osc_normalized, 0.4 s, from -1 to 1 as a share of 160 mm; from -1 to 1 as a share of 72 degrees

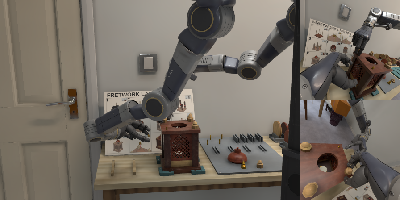R 540 50 184, 0 -1 -100, -22 98 -1, 34, tips 14 22 124, 24 72 126, 6 71 126, -10 40 66, -22 39 59. L 502 165 144, -35 -80 -49, -84 51 -22, 51, tips 15 -14 125, 24 -80 126, 6 -80 126, -10 -40 66, -21 -39 59. Base. Camera -662 887 581, 82 -53 -21, -54 -84 -3

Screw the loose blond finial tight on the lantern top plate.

[0.001, 0.006, 0.003, 0.001, -0.002, 0.149, 0.29, 0.000, 0.000, 0.000, 0.000, 0.000, 0.000, 0.000, 0.000, 0.000, 0.000, 0.000, 0.000, 0.000, 0.000, 0.000, 0.001, 0.003, -0.001, 0.000, 0.000, 0.000, -0.07, 0.000, 0.000, 0.000, 0.000, 0.000, 0.000, 0.000, 0.000, 0.000, 0.000, 0.000, 0.000, 0.000, 0.000, 0.000, 0.000, 0.000, 0.000]
